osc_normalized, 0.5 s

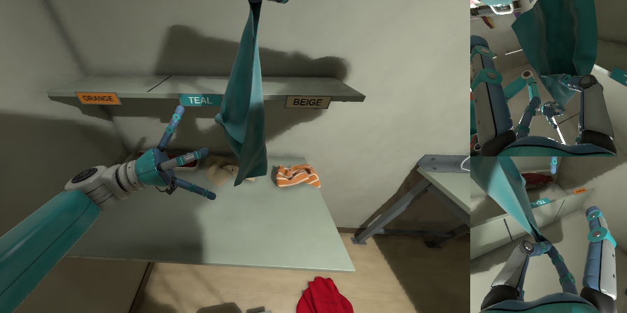R 465 -80 1320, 64 49 -59, 47 36 81, 0, tips 0 -4 121, 75 0 122, 0 4 121, -75 0 122. L 425 21 1076, 16 -97 19, 82 2 -57, 44, tips 0 29 123, 96 0 108, 0 -29 124, -96 0 109. Base. Head -8 40. Camera 160 -12 1282, 76 -11 -64, -14 -99 0

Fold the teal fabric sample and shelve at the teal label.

[0.000, 0.000, 0.000, 0.000, 0.000, 0.000, 1.00, 0.000, 0.000, 0.000, 0.000, 0.000, 0.000, 0.000, 0.000, 0.000, 0.000, 0.000, 0.000, -0.009, -0.084, 0.010, -0.204, 0.380, 0.113, 0.56, 0.000, -0.038, -0.009, -0.007, 0.000, 0.006, 0.000, 0.050, -0.012, 0.009, 0.000, 0.005, 0.000, 0.000, 0.000, 0.000, 0.000]
